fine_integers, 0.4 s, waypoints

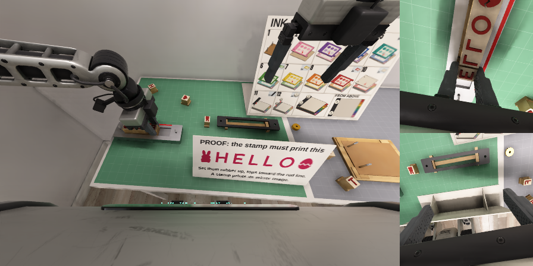R 349 -202 245, 0 0 -100, 0 -100 0, 110. L 352 154 44, -1 -13 -99, 100 -8 0, 25. Base. Head 0 59. Camera 108 0 417, 52 0 -86, 0 -100 0
34928,-20214,24475,-31411,9,-8,11000,35166,15443,4366,22383,20748,-1392,2526,0,0,0,13,10288

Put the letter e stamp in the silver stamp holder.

34927,-20196,24455,-31410,0,-7,11000,35178,15773,4264,22420,20795,-1332,2077,-19,1,-1,12,10285
